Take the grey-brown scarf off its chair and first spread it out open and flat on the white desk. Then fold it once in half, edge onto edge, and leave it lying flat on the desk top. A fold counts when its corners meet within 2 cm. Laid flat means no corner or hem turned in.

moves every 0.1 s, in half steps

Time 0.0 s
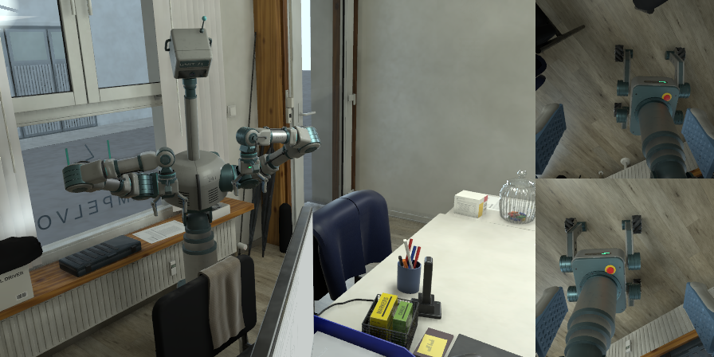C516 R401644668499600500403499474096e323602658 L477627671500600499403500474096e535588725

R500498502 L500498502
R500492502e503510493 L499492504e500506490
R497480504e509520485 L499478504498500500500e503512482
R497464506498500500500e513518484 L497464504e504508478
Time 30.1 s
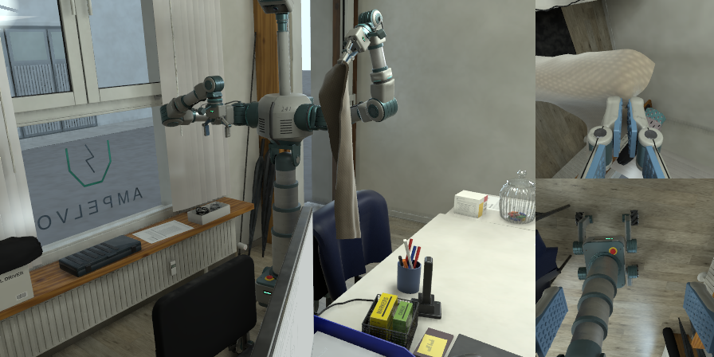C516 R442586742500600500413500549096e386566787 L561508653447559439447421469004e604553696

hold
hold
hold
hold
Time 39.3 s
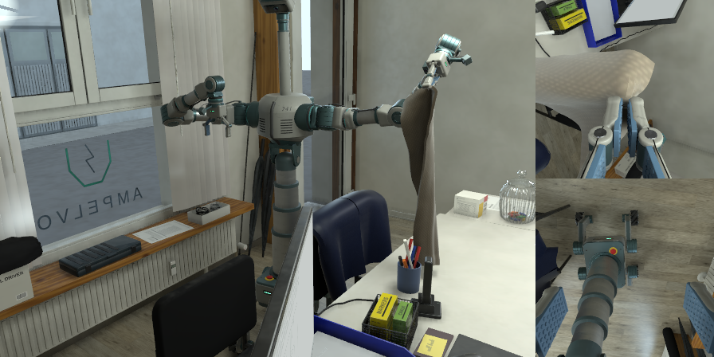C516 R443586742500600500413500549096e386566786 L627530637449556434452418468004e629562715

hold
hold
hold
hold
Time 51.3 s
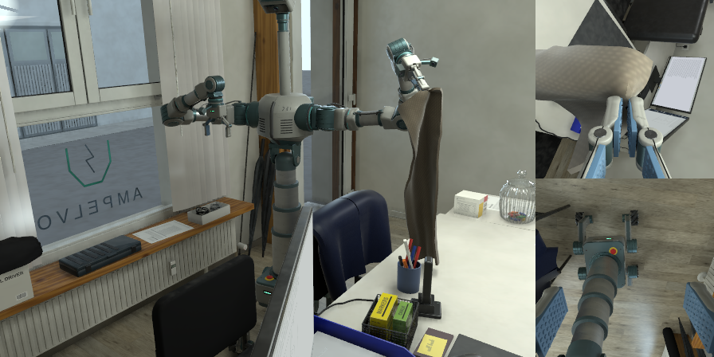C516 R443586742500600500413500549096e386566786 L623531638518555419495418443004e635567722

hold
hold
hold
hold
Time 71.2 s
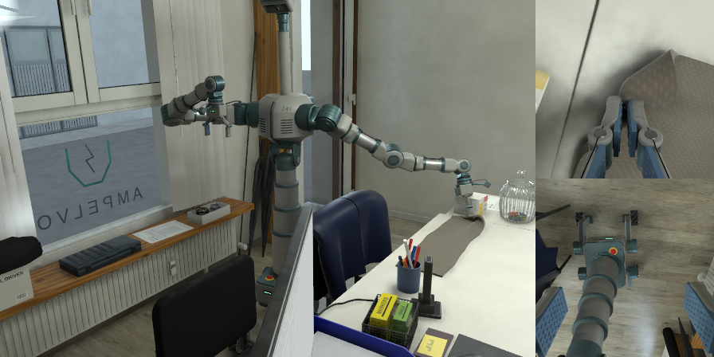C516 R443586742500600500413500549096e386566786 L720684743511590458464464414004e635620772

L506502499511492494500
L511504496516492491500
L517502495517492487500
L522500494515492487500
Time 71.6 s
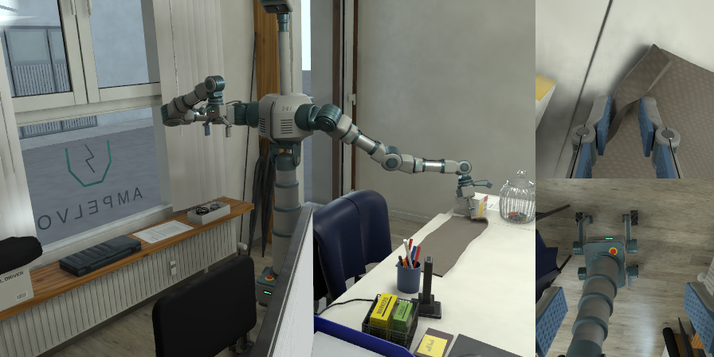C516 R443586742500600500413500549096e386566786 L722685742519593469467476409025e634622770

L522500494513494486500
L524498492511496486500
L528496491507496487500
L530496491504496489500
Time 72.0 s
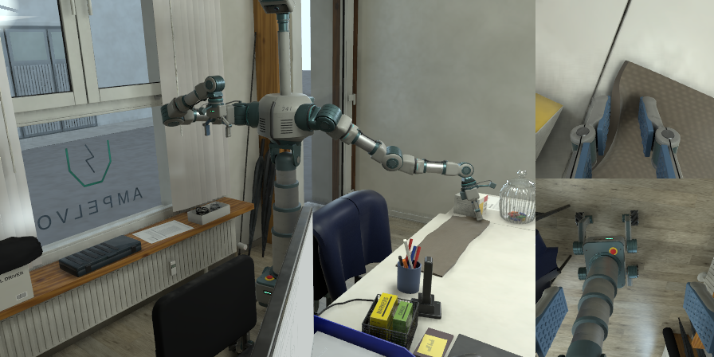C516 R443586742500600500413500549096e386566786 L728685740529593477469486406025e635621766

L529494495502496488500
L531494500500498488500
L528492501498500489505
L514474499499504494500
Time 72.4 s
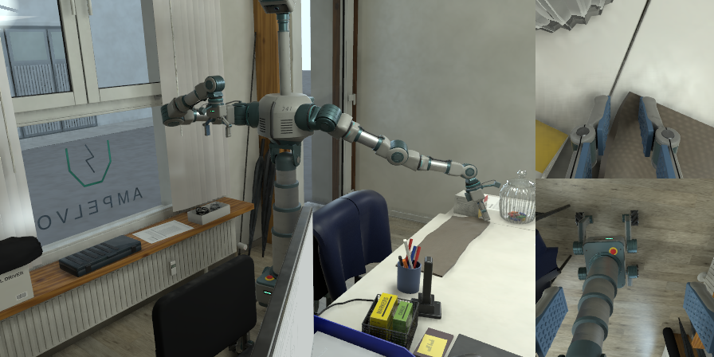C516 R443586742500600500413500549096e386566786 L735685739537590478469489405026e639612762

L498456502502506498510
L483444503506510503500
L473438505509512508510
L459440511512514514500
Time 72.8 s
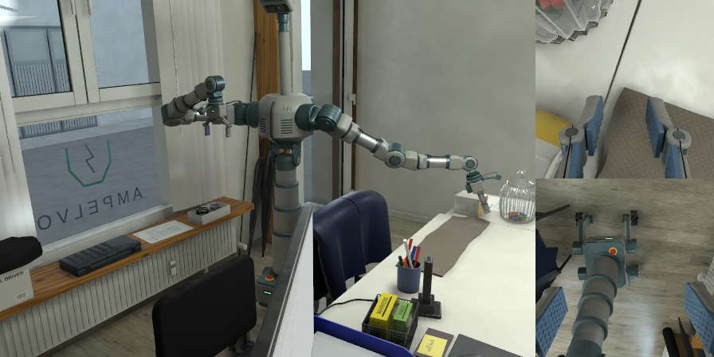C516 R443586742500600500413500549096e386566786 L733674739534592479463493407044e636618766

L450448517514514521512
L445456522518514526500
L443458524521516528512
L442460526521516530500
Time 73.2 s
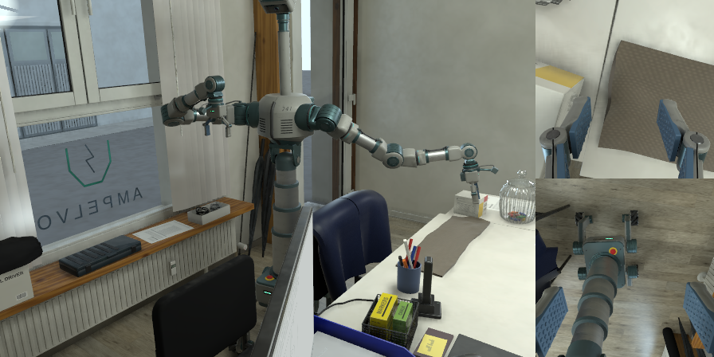C516 R443586742500600500413500549096e386566786 L722665743516598489454498411064e636619770

L442460526521516530513
L440460525521516530500
L442460526521514530512
L447464523519512528500
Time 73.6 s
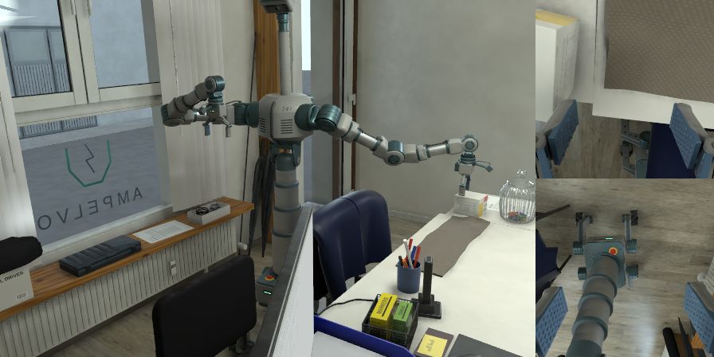C516 R443586742500600500413500549096e386566786 L710657748495600503444500417085e638616772

L454464520518512526500e515470517
L462472517514510521500e520458536
L479484512e515466527
hold
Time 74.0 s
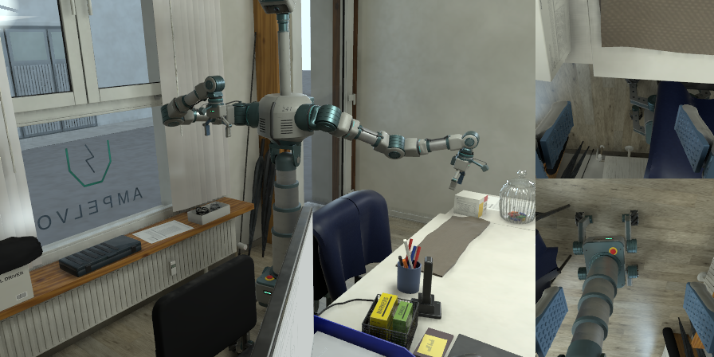C516 R443585742500600500413500549096e386566786 L703652751483598514439501421086e640610778

hold
hold
hold
hold
hold
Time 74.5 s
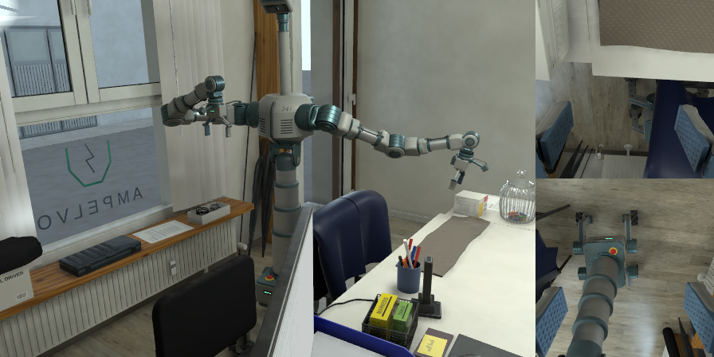C516 R443586742500600500413500549096e386566786 L703652751482597514439500421086e640610778

hold
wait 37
L526532493490500488467
L554568484480502476460
L565582480477502471460
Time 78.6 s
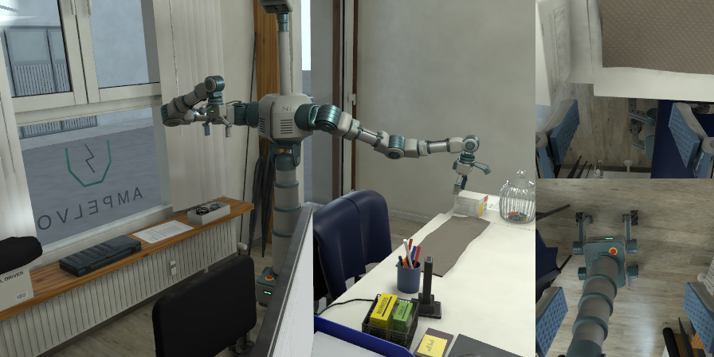C516 R443586742500600500413500549096e386566786 L708659749490599507439500421070e640611776

L565576480477500471460
L554566482481500474460
L543556486484500477470
L525546495489500482500
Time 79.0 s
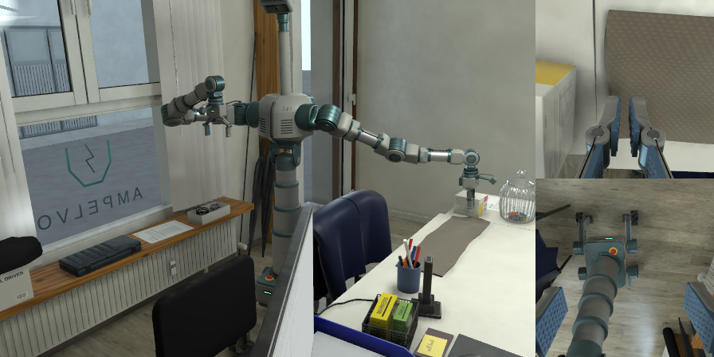C516 R443586742500600500413500549096e386566786 L720675744508599493439499421000e639613771

L508538500492500488500
L500532502
L500528502497500495500
L500520502
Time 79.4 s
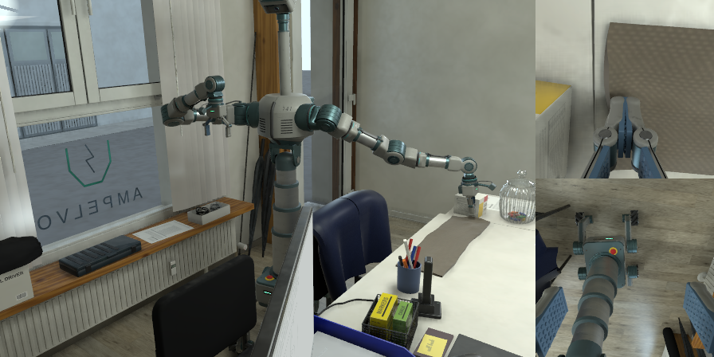C516 R443586742500600500413500549096e386566786 L721683744513599489439500421000e638616770

L497516504
L498514502
L500512502
L499506504
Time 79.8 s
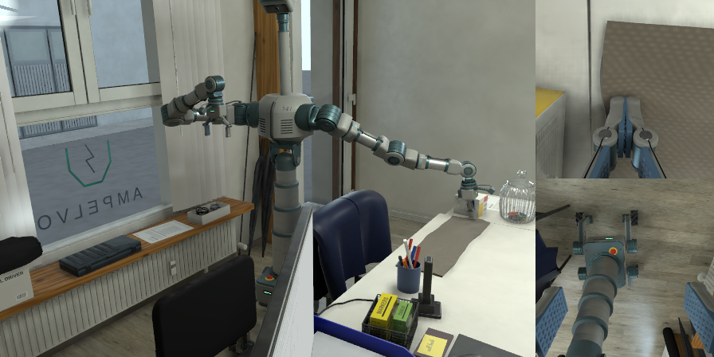C516 R443586742500600500413500549096e386566786 L721687744514598489439500421000e638615768

hold
L498496502
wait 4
L498496502
hold
hold
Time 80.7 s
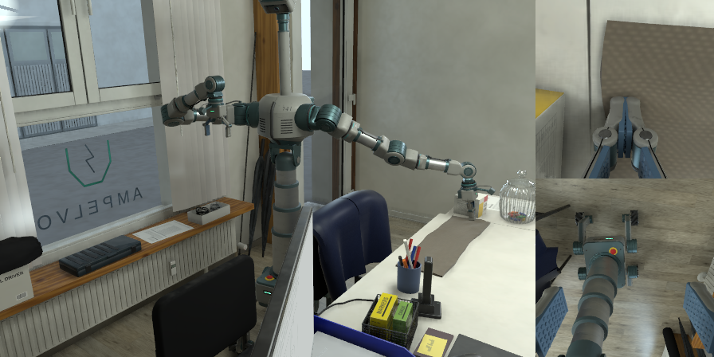C516 R443586742500600500413500549096e386566786 L721688744514598489439500421000e638615768

L491472496502500502510
L483450493502500502513
L478446490503500505500
L471452482503500505514
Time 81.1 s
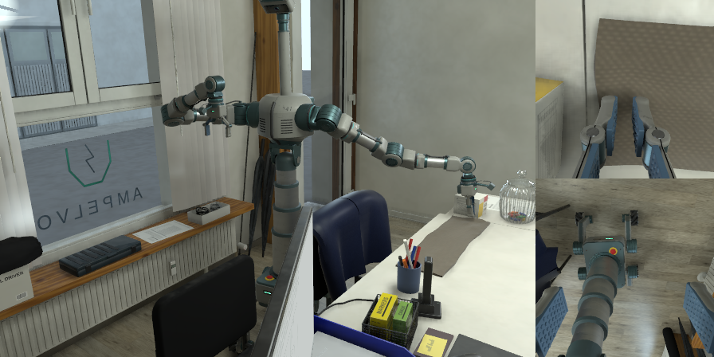C516 R443586742500600500413500549096e386566786 L719680742512599491439500421013e636618772

L458462462503500505500
L445476445503500507510
L437482433504500509500
L432486430504500509509
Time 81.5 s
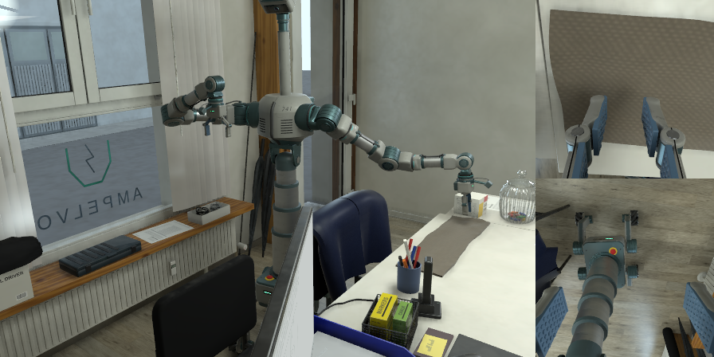C516 R443586742500600500413500549096e386566786 L708674731509599494439501421031e633623772

L430488428505500507500
L433488426503500507510e492510476
L433488426502500509500e505494485
L432490428504500509508e514482488
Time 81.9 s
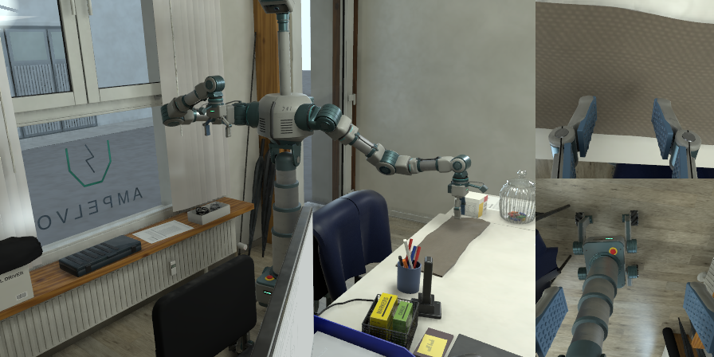C516 R443586742500600500413500549096e386566786 L694672715505600497439501421049e631626768

L435496433502500509500e517478487
L440502438501500506500e515478485
L451512448501500504500e512482482
L460520454e508486479
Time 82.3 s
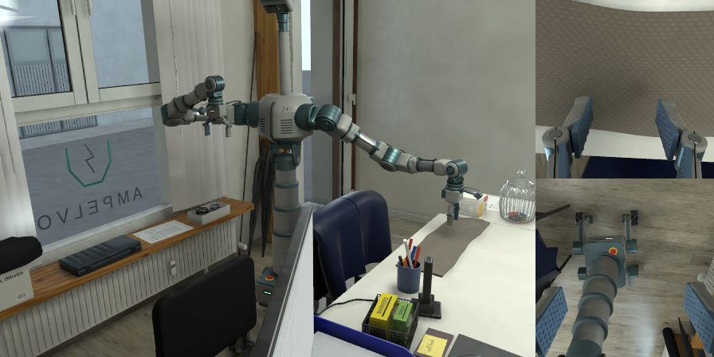C516 R443586742500600500413500549096e386566786 L682673701501600500439501421056e634622766

L463528460499500504500e504492478
L466532463e499500475
L468534463e491510472
L468530463e488512469
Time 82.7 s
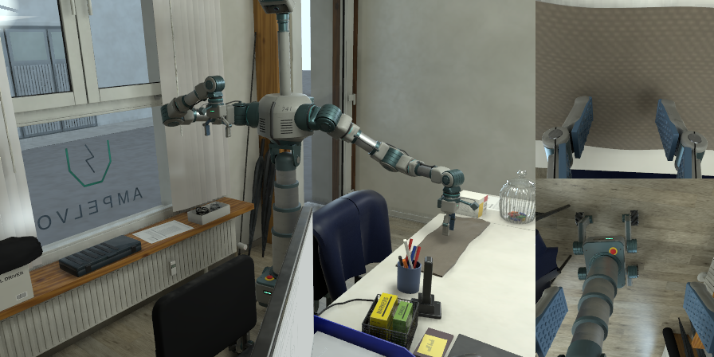C516 R443586742500600500413500549096e386566786 L675681692500600501439500421056e633622761

L480516478
hold
hold
hold
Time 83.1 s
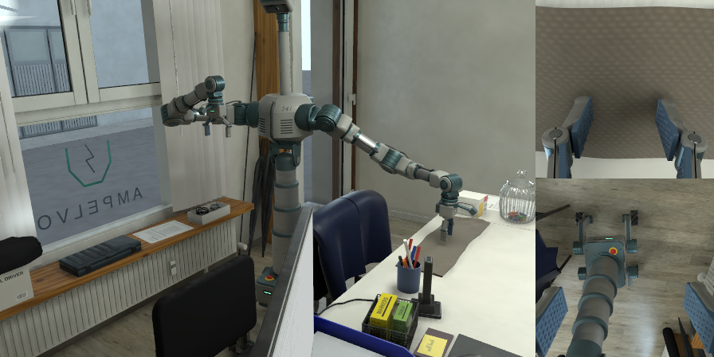C516 R443586742500600500413500549096e386566786 L672683689500600500439500421056e632623759

hold
hold
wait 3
L498510502
L498524502500498500500
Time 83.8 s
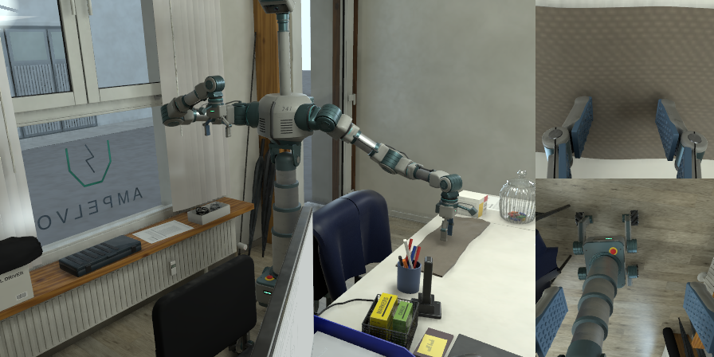C516 R443586742500600500413500549096e386566786 L672684688500600500439500421056e632623758

L500522502
L500514502
L500510502
L499508504
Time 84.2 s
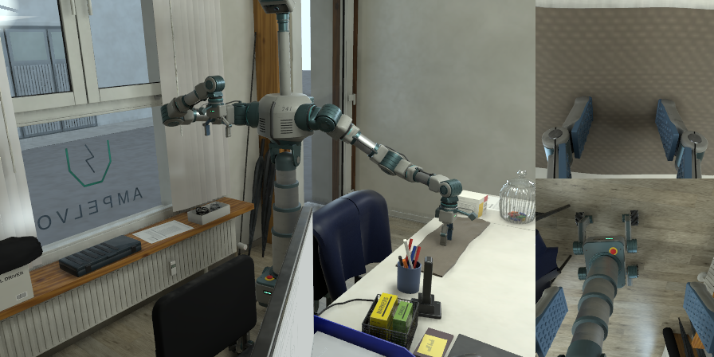C516 R443586742500600500413500549096e386566786 L672689688500600500440500420056e631624757

L499506504
hold
L499506504
hold
L499506504500500500490
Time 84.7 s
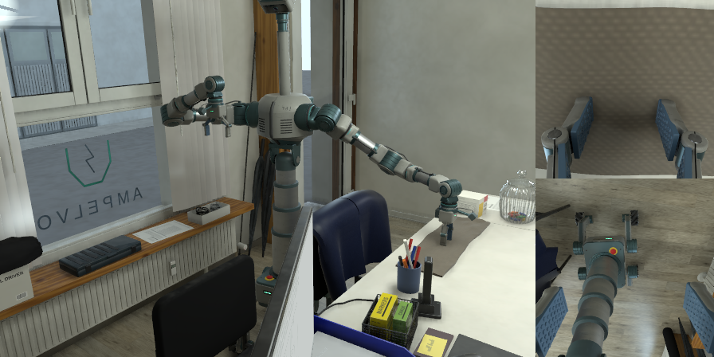C516 R443586742500600500413500549096e386566786 L672689688500600500440500420056e631624757

L498502502
L496498501500500500490
L496498501500500500490
L496498499500500500490
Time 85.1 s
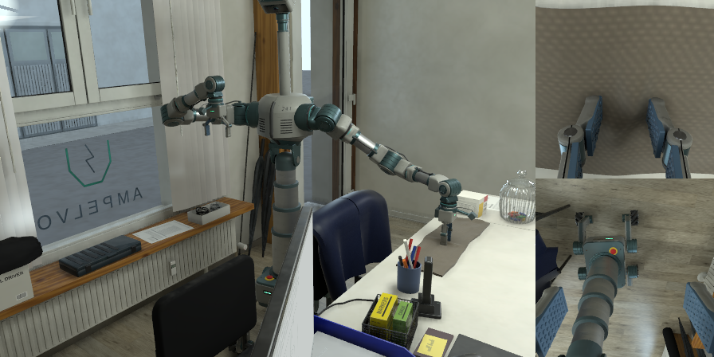C516 R443586742500600500413500549096e386566786 L671688688500600500439500420037e631624757

L496500499500500500490
L496498499500500500490
L496500499500500500490
L496500499500500500490
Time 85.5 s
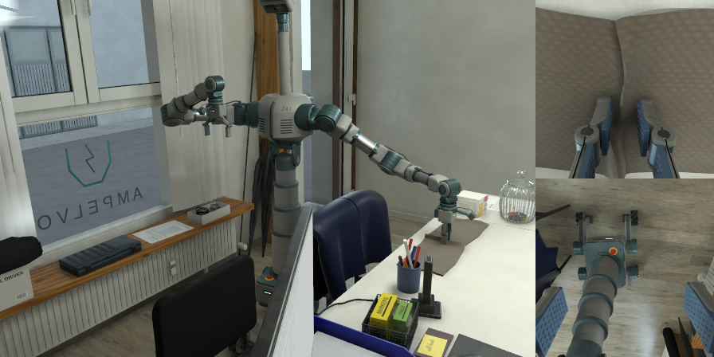C516 R443586742500600500413500549096e386566786 L671688687500600500439500421018e631624757

L496498499500500500490
L496500499500500502491
L496500497500500502495
L494498497
